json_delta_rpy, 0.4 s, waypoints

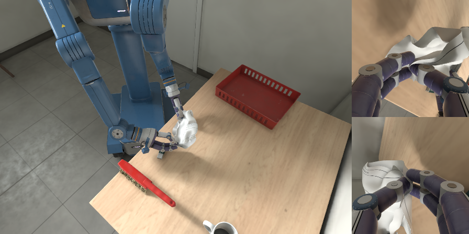R 576 186 54, 21 90 -38, 18 -41 -89, 0, tips 0 -7 146, 12 3 147, -12 3 148. L 429 238 62, 66 23 -71, 73 -1 68, 0, tips 0 7 146, 12 -2 147, -12 -5 146. Camera 997 153 799, -60 6 -80, 13 99 -2

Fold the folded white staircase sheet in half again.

{"right": {"position": {"x": -2.3, "y": 0.3, "z": 2.0}, "rotation": {"roll": 0.1, "pitch": 0.1, "yaw": 0.0}, "thumb": {"thumb_x": 0.0, "thumb_y": 21.2, "thumb_z": -11.9}, "index": {"index_x": 0.0, "index_y": -13.8, "index_z": -8.1}, "middle": {"middle_x": 0.0, "middle_y": -18.3, "middle_z": -9.5}}, "left": {"position": {"x": 0.7, "y": -0.4, "z": -0.1}, "rotation": {"roll": 0.4, "pitch": -0.6, "yaw": 0.0}, "thumb": {"thumb_x": 0.0, "thumb_y": -13.5, "thumb_z": -6.6}, "index": {"index_x": 0.0, "index_y": 10.5, "index_z": -5.5}, "middle": {"middle_x": 0.0, "middle_y": 9.1, "middle_z": -4.1}}}
